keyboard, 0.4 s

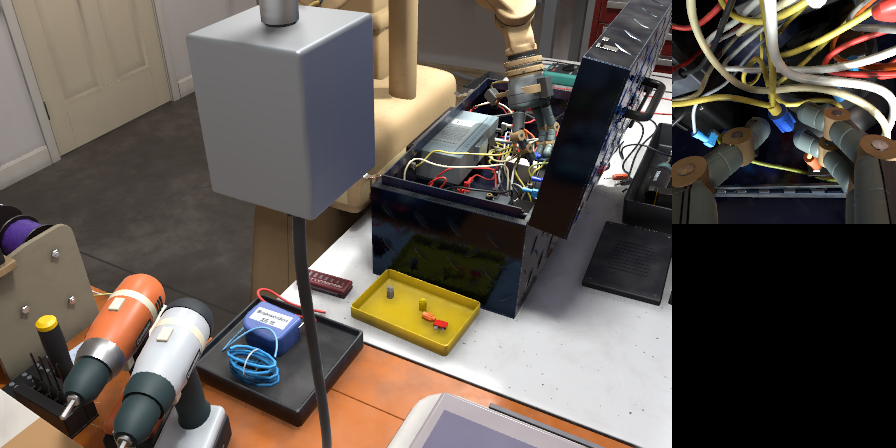R 305 499 960, 16 91 -39, 80 11 59, 15, tips 0 -16 122, 10 15 123, -10 12 123. Camera 647, -3 54 84, 100 5 0

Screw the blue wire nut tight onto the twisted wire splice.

> a1 f1 i4 l3 z3 middle 0 1 0
